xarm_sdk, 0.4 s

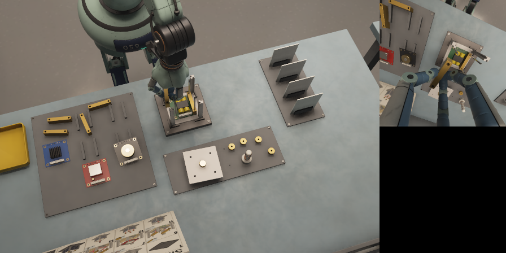R 398 39 163, 0 -10 -100, 15 98 -10, 7, tips 0 -18 147, 6 5 145, -7 5 144. Base. Camera 934 -64 1136, -39 12 -91, 29 96 0
arm.set_servo_cartesian([398.3, 38.6, 163.1, -174.5, 0.6, 171.5])
arm.set_gripper_position(41)
arm.move_thumb(0.0, -17.6, 146.7)
arm.move_index(5.8, 5.4, 144.6)
arm.move_middle(-7.0, 5.2, 144.4)
base.move(0.0, 0.0, 0.0)

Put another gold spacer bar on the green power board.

arm.set_servo_cartesian([382.0, 56.6, 149.8, -174.5, -0.1, 179.4])
arm.set_gripper_position(0)
arm.move_thumb(0.0, -4.7, 140.7)
arm.move_index(0.8, -3.7, 139.6)
arm.move_middle(-1.9, -3.2, 139.6)
base.move(-0.1, 0.1, 0.0)
